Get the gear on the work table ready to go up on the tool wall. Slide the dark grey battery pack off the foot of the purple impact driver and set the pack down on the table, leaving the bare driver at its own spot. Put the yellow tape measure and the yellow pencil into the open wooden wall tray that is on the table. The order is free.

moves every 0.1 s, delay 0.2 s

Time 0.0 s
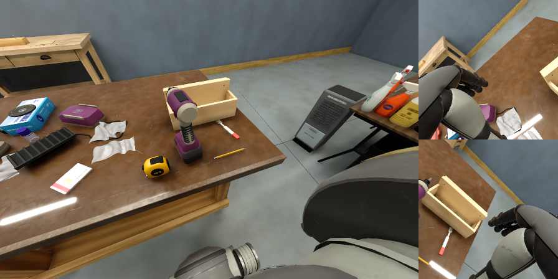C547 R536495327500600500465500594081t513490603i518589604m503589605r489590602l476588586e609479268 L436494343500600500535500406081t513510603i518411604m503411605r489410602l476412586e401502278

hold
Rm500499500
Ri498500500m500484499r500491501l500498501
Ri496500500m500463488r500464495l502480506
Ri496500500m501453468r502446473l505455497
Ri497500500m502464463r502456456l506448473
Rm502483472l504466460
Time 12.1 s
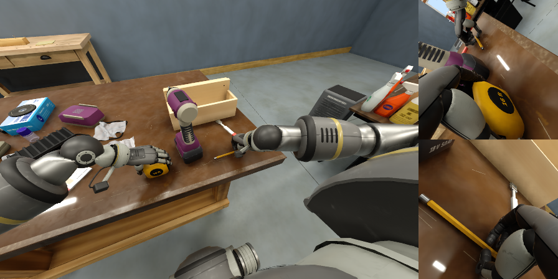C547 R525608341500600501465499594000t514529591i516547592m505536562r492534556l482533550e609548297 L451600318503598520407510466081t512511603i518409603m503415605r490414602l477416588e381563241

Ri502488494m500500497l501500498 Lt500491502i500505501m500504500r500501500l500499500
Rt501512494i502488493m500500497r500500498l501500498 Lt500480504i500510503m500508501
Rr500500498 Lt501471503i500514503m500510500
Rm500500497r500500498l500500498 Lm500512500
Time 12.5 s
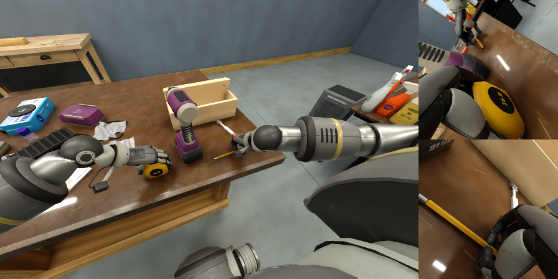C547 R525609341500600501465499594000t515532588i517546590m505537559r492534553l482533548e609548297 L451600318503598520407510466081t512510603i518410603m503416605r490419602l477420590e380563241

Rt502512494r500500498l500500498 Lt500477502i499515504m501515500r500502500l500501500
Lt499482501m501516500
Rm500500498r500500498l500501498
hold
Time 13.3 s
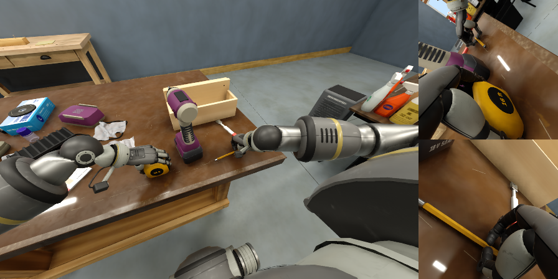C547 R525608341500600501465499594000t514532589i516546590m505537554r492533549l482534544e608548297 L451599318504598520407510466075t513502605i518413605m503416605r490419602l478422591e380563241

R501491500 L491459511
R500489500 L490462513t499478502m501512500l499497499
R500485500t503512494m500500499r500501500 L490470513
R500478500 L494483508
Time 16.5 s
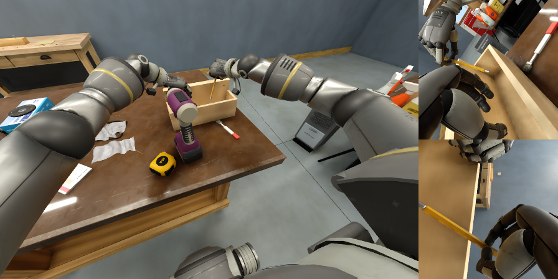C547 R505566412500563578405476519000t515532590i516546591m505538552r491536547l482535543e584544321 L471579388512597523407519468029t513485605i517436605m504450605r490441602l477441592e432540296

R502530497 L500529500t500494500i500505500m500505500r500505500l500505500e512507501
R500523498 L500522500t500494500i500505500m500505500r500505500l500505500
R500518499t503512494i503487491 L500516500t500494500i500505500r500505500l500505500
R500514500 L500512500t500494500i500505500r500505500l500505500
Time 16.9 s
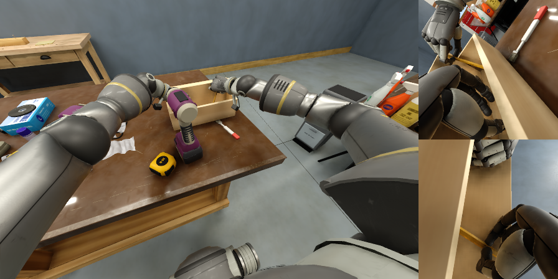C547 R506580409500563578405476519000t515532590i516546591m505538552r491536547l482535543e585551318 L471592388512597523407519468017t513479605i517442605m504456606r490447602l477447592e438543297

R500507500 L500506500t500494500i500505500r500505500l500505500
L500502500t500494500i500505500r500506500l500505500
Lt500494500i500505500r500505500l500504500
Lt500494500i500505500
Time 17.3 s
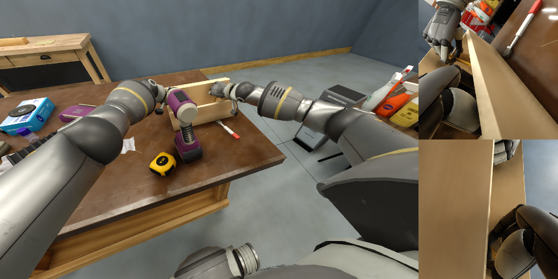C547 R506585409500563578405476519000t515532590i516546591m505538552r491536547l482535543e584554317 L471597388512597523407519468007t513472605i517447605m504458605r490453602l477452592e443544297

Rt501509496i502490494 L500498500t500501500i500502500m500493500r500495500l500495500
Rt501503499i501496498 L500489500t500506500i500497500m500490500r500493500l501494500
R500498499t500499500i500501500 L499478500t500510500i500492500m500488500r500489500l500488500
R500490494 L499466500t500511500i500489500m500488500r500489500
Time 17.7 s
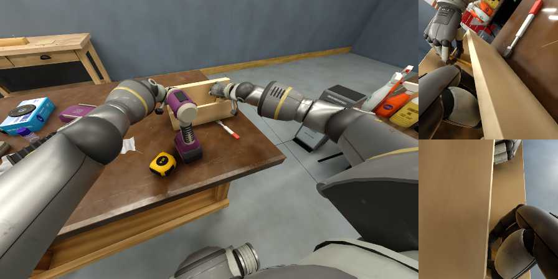C547 R506585409500563578405476519000t516532590i516546591m505538552r491536547l482535543e584554317 L471596388512597523407519468000t513467605i517453606m504457605r490456602l477455592e443544298

R500481489t500499499 L500459499t500512500i500488500m500488500l499488500
R500473485i500501500 L496458496t500512500i500488500m500488500r500488500l500489500e476481497
R500468483t500497500i500503500 L488461493t500512500i500489500m500488500r500487500l500488500
R500460481499499500500t499493501i499508500m500499503r500499502l500500501 L473474485t500512500i500489500m500489500r500486500l500486500
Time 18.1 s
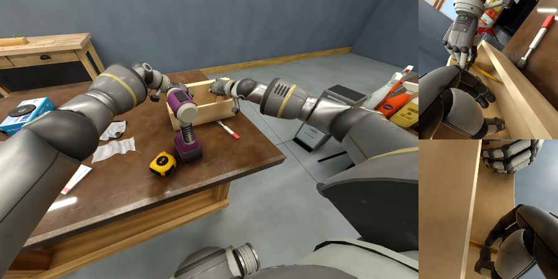C547 R506579406500563578405476519000t516530590i516547591m505538552r491536547l482535543e586553317 L471581388512597523407519468027t513480605i517440605m504440605r490443602l477441592e434540297

R500456479497497499500t499492502i499509500m500499505r500499503l501498503 L461487476t500512500i500489500m500489500r500487500l500489499
R499460479493494497500t499495500r501497504l500498504 L453495472t500512500i500489500m500489500r500488500l501491498
R498468479489490495500t499498500m500500505r500499505l500499502 L452496471t500512500i500489500m500489500r500488499l500492497e452502472
R499475480487488494500m500500505l500500501 L455498469500499500500t500511499i500490500m500489500r500490499l499489495e453500468
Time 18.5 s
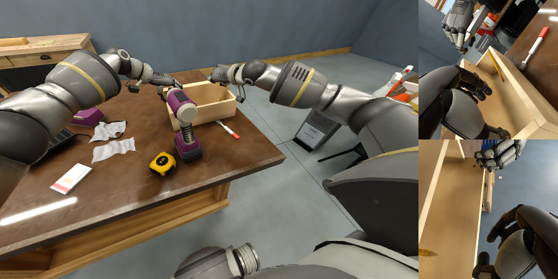C547 R506562397498565576404478517010t515523591i515555591m505536556r491535549l482534545e592546315 L458571380512597523407519468056t513495605i517426606m504426605r490426603l477425592e416537291

R498480480486488494500r500501503l501500501 L460499465500496500500t500510497i500489498m500489499r500489499l500492497
R498481481486488494500m500500503r500500502 L473503458499491501500t500510496i500490496m500488497r500489498l500490494
R497481482486488494500r500500502l500500501 L488506452499487502500t500511495i500490495m500488496r500488496l500489493
R498481481486488495500l500500501 L506508452499484503500t499512494i500487493m500489494r500490495
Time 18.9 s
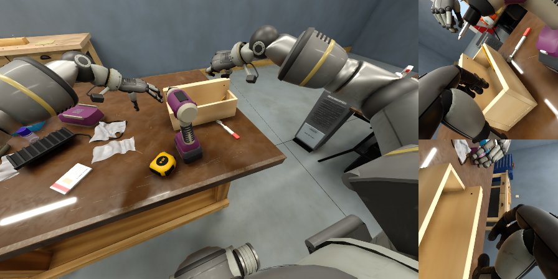C547 R506552388493579561401489503011t514522590i515557591m505536561r492534554l482533547e593536317 L439570366510597524409518464081t513508604i517413605m504413605r489412602l477416588e395537277

R498481481486488495500l500500501 L519510455499482503500i500488493r500493496l500493495e477487468
R498482482487487494500l500500501 L527510458499482503500t500505497i501490494r500496497l499495496
R497482483487488494500l500500501 L529510458498482502500
R497482483486488494500l500500501 L529511459498481502500
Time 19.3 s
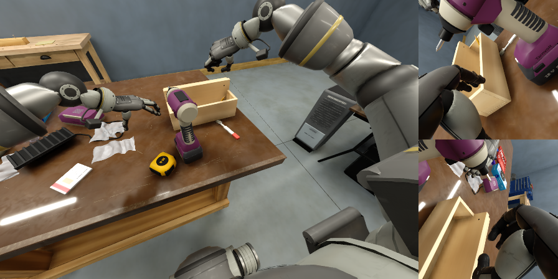C547 R504544379490590542401496486011t514522590i515557591m505536562r491534555l482533548e589531320 L442574346499597524420514442081t512520598i517403601m504401599r489400597l477405580e380535260

R498482482486488494500 L528510460499481502500
R498483482486488494500l501500501 L525509464500483502500
R497483483487488494500 L521507470500485502500
R497484485488489494500 L516506478500488501500
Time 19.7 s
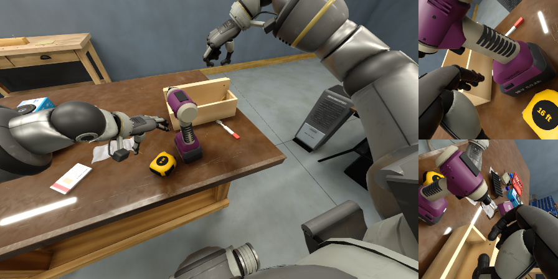C547 R503537371493597521405500469011t514522590i515557591m505536562r491534555l482533549e581527324 L454579328490597521438510422081t513521597i518400599m504400599r489399596l476402578e378535256

R498487487490491495500 L511504485500492501500
R498490489492494496500e489490504 L506502491499496501500
R499493492494496497500
R500496497497497499500
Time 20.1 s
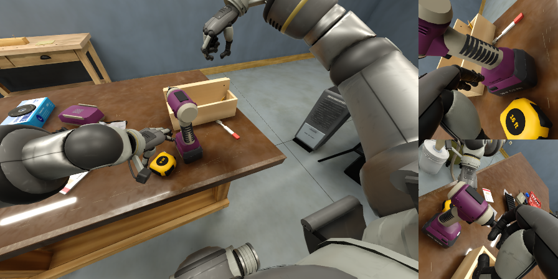C547 R503531364498600506411500455011t514522590i515557591m505536562r491534555l482533550e573523328 L459581319485597519450509414081t513521597i518400599m504400599r489399596l476402578e381540259

hold
R499500500500500500500
hold
L499501501
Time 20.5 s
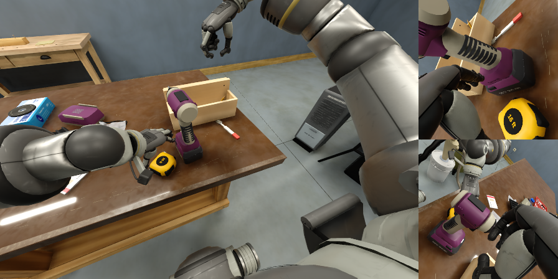C547 R502529362500600500413500451011t514522590i515557591m505536562r491534555l482533550e571521329 L460581318484597518451508413081t513521597i518400599m504400599r489399596l476402578e382540260

L499509502
L498519503e500507497
L496526504
L495528505
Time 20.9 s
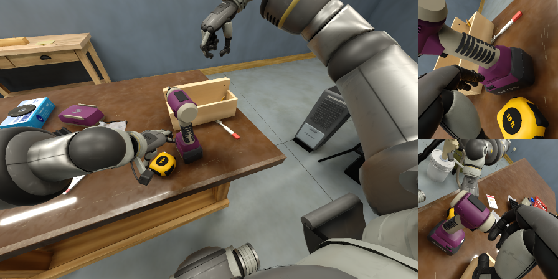C547 R502529362500600500413500451011t514522590i515557591m505536562r491534555l482533550e571521329 L460583319484597518451508413081t513521597i518400599m504400599r489399596l476402578e382541260

L496529505
L496528505
L496523504
L497516503
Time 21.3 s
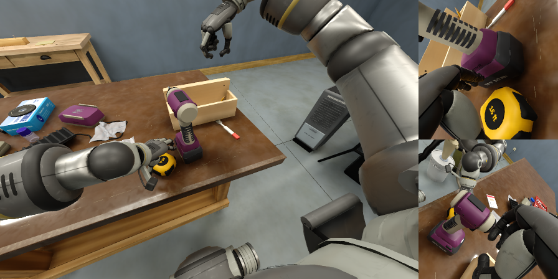C547 R502529362500600500413500452011t514522590i515557591m505536562r491534555l482533550e571521329 L458596321484597518451508413081t513521597i518400599m504400599r489399596l476402578e382547258

L499509501
hold
L500500500
hold
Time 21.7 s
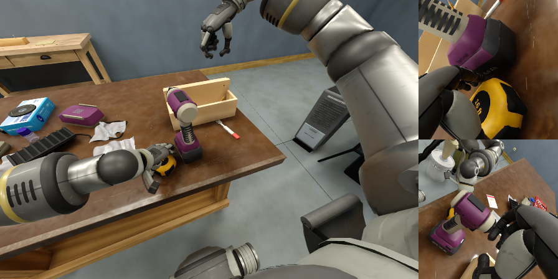C547 R502529362500600500413500452011t514522590i515557591m505536562r491534555l482533550e571521329 L457602322484597518451508413081t513521597i518400599m504400599r489399596l476402578e383551257

Lt500499501i500506503m500501501r500501501l500502501
Lt500495503i500515506m500504503r500504503l500505504
Lr500505503
Lm500505503r500505503l500505504
Lt500498501i500497499m500505503r500505503l500505504
Lt500498501m500505503r500504503l500505504
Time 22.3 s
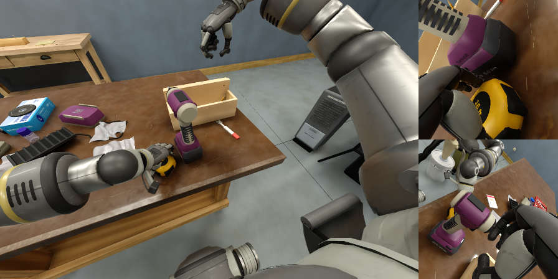C547 R502529362500600500413500452011t514522590i515557591m505536562r491534555l482533550e571521329 L457602322484597518451508413081t513518599i518414605m504403601r489402598l476406581e383551257

Lt500497501m500505502r500505503l500504503
Lt500496502m500505502r500506502l501505503
Lt500496502m500505501r500506501
Lt500496502r500505500l500503502
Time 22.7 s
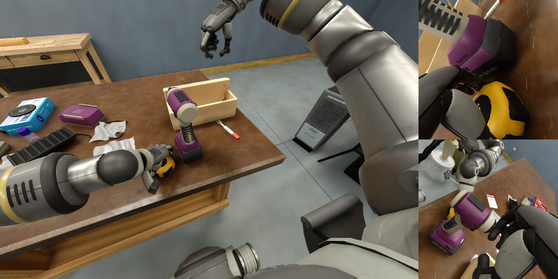C547 R502529362500600500413500452011t514522590i515557591m505536562r491534555l482533550e571521329 L457602322484597518451508413081t513515601i518413605m504408604r490408601l476412585e383551257

Lt500496502m500505500r500504500l500504502
Lm500505500r500504500
Lt500501500m500505500r500505500l500503502
Lm500505500l500502501
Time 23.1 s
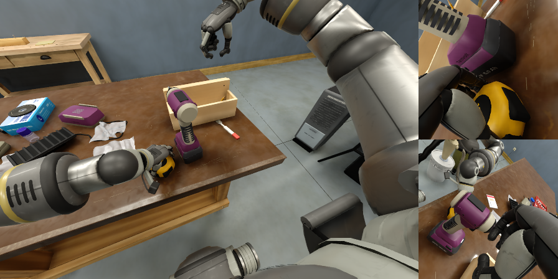C547 R502529362500600500413500452011t514522590i515557591m505536562r491534555l482533550e571521329 L457602322484597518451508413081t513511603i518413605m504414605r490415602l476416588e383551257

Lm500505500r500504500l500503501
Lm500505500r500505500l500505502
Lt500493502i500503501m500501500r500501500l500501500
Lt500482504i500508502m500503500l500499500
Lt501471504i499513503m500506500
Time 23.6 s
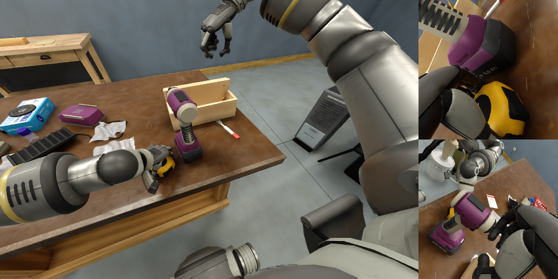C547 R502529362500600500413500452011t514522590i515557591m505536562r491534555l482533550e571521329 L457602322484597518451508413081t512512603i518413605m504420605r490421602l477421590e383551257

Lt500473503i499513502m500509500r500505500
Lt500473502i500514501m500514499
Lt500474502r500507500l500502501
hold
Lr500507500
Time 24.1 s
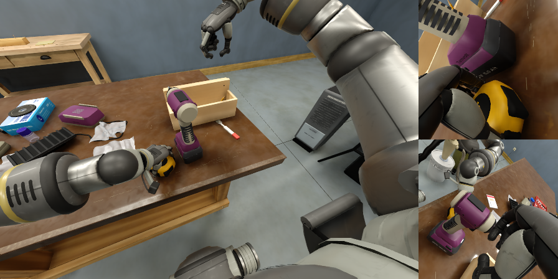C547 R502529362500600500413500452011t514522590i515557591m505536562r491534555l482533550e571521329 L457602322484597518451508413074t513505605i517418606m503419605r489421602l477421590e383551257

hold
L500499500
L499489501
L498477502t498473502e496484503
L495465507e495476504
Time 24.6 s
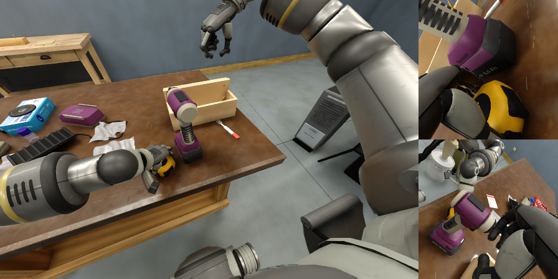C547 R502529362500600500413500452011t514522590i515557591m505536562r491534555l482533550e571521329 L457602322484597518451508413074t513506605i518420606m503420605r489421602l477422591e383551257

L491459511e495473503
L490462513e495475501
L490470512t497474502r501507501
L494482508
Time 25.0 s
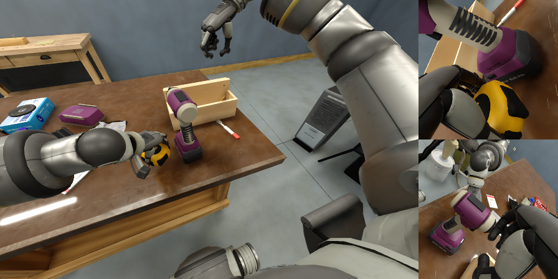C547 R502529362500600500413500452011t514522590i515557591m505536562r491534555l482533550e571521329 L454586326484597518451508413074t513506604i518420606m503420605r489422602l477422591e381542258

hold
hold
Lt496474502r501505500
L500499500500501500500
L496498506500504500500
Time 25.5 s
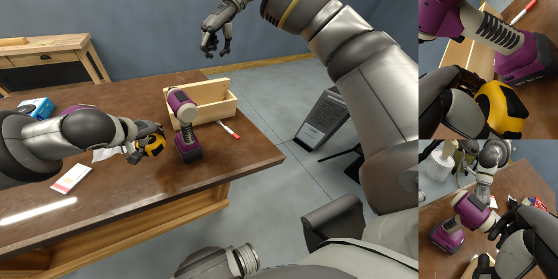C547 R502529362500600500413500452011t514522590i515557591m505536562r491534555l482533550e571521329 L452580328484597518451508413074t513506604i518420606m503420605r490422602l477422591e380537258

L492496514500507500500
L488494522500511500500
L486492528500514500500
L483491532500516500500
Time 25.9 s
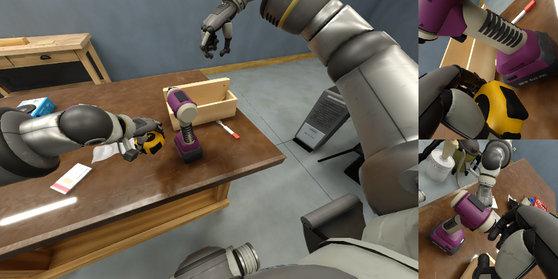C547 R502529362500600500413500452011t514522590i515557591m505536562r491534555l482533550e571521329 L451580330485597519447508415074t511506604i518420606m504420605r490421602l477422591e379536258

L482490535501517499500t499475502
L481489536501518499500
L481489536501518500500
L482489537501518500500
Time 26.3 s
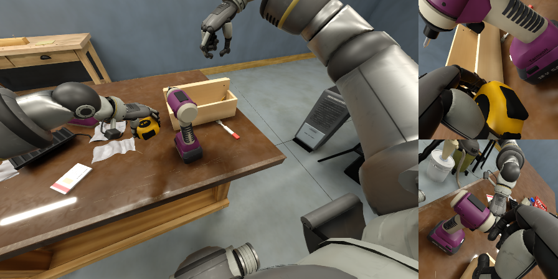C547 R502529362500600500413500452011t514522590i515557591m505536562r491534555l482533550e571521329 L443576345491597522428509431074t511506604i518420606m504420605r490421602l477422591e381532260

L486491537501518500500
L498492540501517500500e532502537
L512493543501515500500e542498543
L528494538501510500500t500475503r500506500e544497540
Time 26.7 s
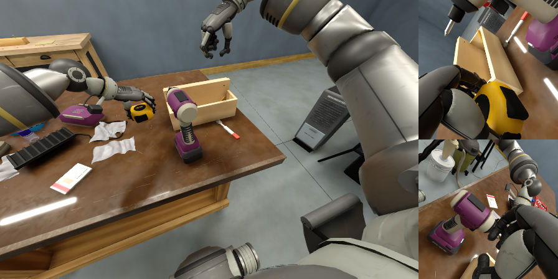C547 R502529362500600500413500452011t514522590i515557591m505536562r491534555l482533550e571521329 L436572361498597524413510452074t511506604i518420606m504420605r490422602l477422591e388534270

L538498531
L543499527500501501500
L545500525
L545502523
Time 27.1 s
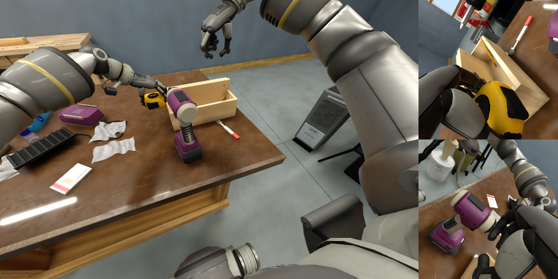C547 R502529362500600500413500452011t514522590i515557591m505536562r491534555l482533550e571521329 L447570377502597524406511467074t512507604i518420606m504420605r490422602l477422591e406533286

L541505521
L528516514
L515527507
L504533503
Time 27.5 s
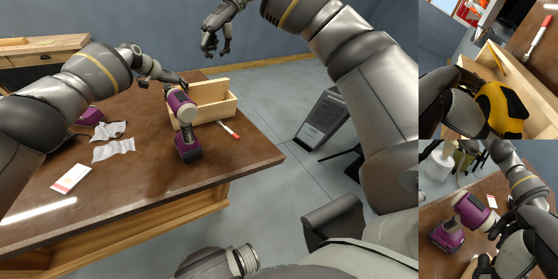C547 R502529362500600500413500452011t514522590i515557591m505536562r491534555l482533550e571521329 L466572388502597524406510467074t512507604i518420606m504420605r490422602l477422591e427533296

L501532501
L500530500
L500528500
L500523500
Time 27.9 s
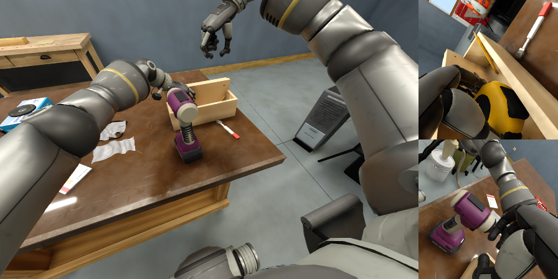C547 R502529362500600500413500452011t514522590i515557591m505536562r491534555l482533550e571521329 L470585390502597524406510467074t512507604i518420606m504420605r490422602l477422591e436539297

L500518500t499476503
L500513500
L500510500
L500505500
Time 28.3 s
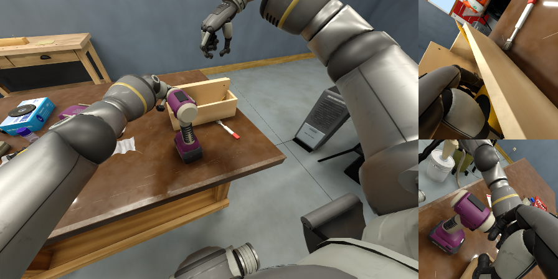C547 R502529362500600500413500452011t514522590i515557591m505536562r491534555l482533550e571521329 L470596390502597525406510467074t512507604i518420606m504420605r490422602l477422591e441543297

hold
hold
L500501500t499482503i499508501m500509500r500505501
Lt500494501i500503500m500503500r500502500
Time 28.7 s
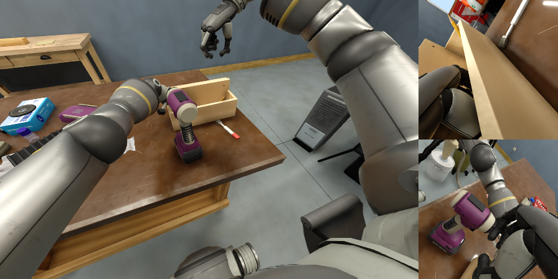C547 R502529362500600500413500452011t514522590i515557591m505536562r491534555l482533550e571521329 L470598390502597525406510467074t512507604i518420606m503420605r490422602l477422591e445544298

Lt500501500i500499500m500499500r500499500
Ll500499500
Lm500499500r500499500
Lt500500499i500499500m500499500r500499500l500498499
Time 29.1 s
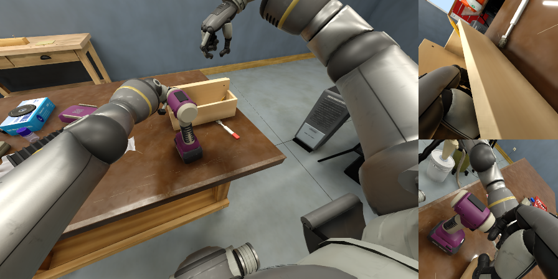C547 R502529362500600500413500452011t514522590i515557591m505536562r491534555l482533550e571521329 L470599390501597525406510467078t512510604i518419606m503419605r489421602l477422591e446544298

Lt500503498i500497500m500497500r500497500l500496498
Lt500507496i500492498m500493500r500493500l500493497
L500500500i500492497m500490499r500491500l500494497
Lt500504498r500490499l499490494
L500498500t500500501l500494497
